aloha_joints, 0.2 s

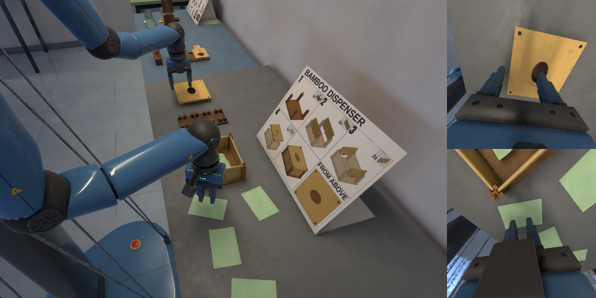R joints -20 -7 96 0 -89 -39, 374 -111 52, 0 0 -100, 85 -52 0, 22. L joints 37 19 65 0 -84 -131, 447 496 56, 0 0 -100, 100 -6 0, 68. Torso joints 797. Base. Camera 262 -542 657, 25 68 -69, 94 -35 0
[0.653, 0.324, 1.141, 0.001, -1.467, -2.279, 0.72, -0.342, -0.114, 1.669, 0.002, -1.557, -0.684, 0.23, 0.797, 0.000, 0.000, 0.000]

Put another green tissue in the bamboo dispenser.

[0.653, 0.325, 1.140, 0.001, -1.467, -2.279, 0.72, -0.342, -0.113, 1.658, 0.002, -1.548, -0.683, 0.23, 0.797, 0.000, 0.000, 0.000]
